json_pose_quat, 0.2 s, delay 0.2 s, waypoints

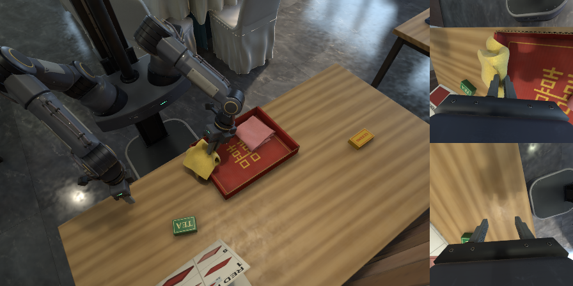R 514 -239 896, 0 1 -100, -97 25 0, 60. L 535 83 876, -1 -47 -88, 2 88 -47, 11. Base. Camera 1005 -140 1706, -49 25 -83, 56 82 -8
{"right": {"position": [0.514, -0.239, 0.896], "rotation": [0.002, -0.611, 0.792, 0.002], "gripper": 0.060}, "left": {"position": [0.535, 0.083, 0.876], "rotation": [0.001, -0.010, -0.970, 0.242], "gripper": 0.011}, "base": [0.000, 0.000, 0.000]}

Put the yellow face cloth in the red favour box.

{"right": {"position": [0.515, -0.239, 0.897], "rotation": [0.004, -0.610, 0.792, 0.001]}, "left": {"position": [0.538, 0.123, 0.851], "rotation": [0.001, -0.009, -0.972, 0.234], "gripper": 0.009}}
